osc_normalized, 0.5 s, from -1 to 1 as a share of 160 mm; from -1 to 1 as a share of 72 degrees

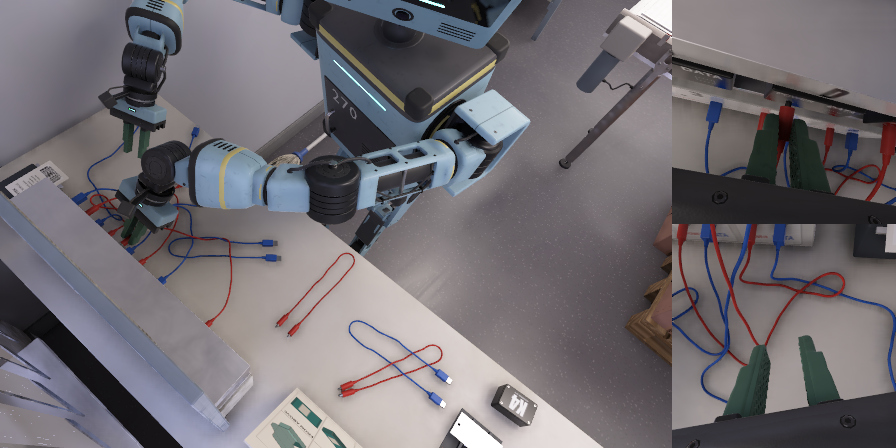R 545 -282 152, 44 25 -86, 50 -87 1, 27. L 658 -63 175, 56 -2 -83, 20 -97 16, 11. Base. Camera 685 452 1008, -42 -30 -86, -76 63 15

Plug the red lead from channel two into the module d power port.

[0.000, 0.000, 0.000, 0.000, 0.000, 0.000, 0.52, 0.074, 0.010, -0.002, 0.000, 0.000, 0.000, 1.00, -0.002, 0.000, 0.000]
